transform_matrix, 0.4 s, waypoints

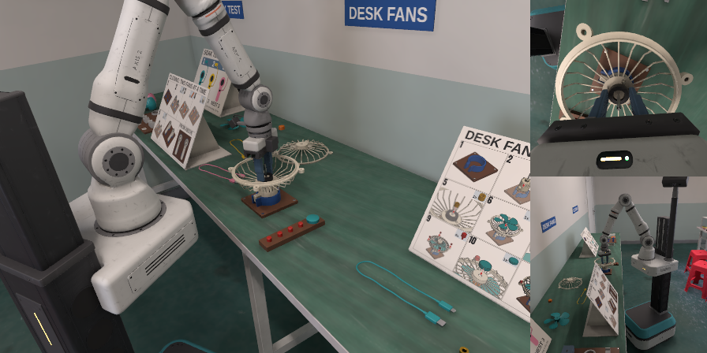R 404 -169 97, 0 0 -100, 100 -3 0, 37. Base. Camera -437 -687 603, 75 46 -46, 47 -87 -11
matrix: 0.033 0.999 0.000 0.404 0.999 -0.033 -0.002 -0.169 -0.002 0.000 -1.000 0.097; gripper: 0.037
base: 0.000 0.000 0.000

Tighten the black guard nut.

matrix: 0.789 0.614 -0.003 0.406 0.614 -0.789 0.000 -0.171 -0.002 -0.002 -1.000 0.096; gripper: 0.030
